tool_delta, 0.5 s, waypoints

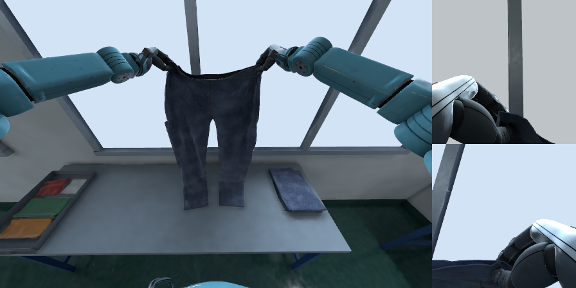R 165 139 626, -46 69 56, 18 -55 82, 0, tips 15 43 122, 21 57 125, 4 56 124. L -169 136 626, 64 55 54, 28 49 -83, 0, tips 15 -42 122, 20 -55 125, 4 -55 125. Base. Head 0 40. Camera 1014, 0 64 77, 100 0 0

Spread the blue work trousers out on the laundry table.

R551517407504503499500t503521490i499483492m501493497 L571489425495504501500t503477489i500517492m501507497 B500500500
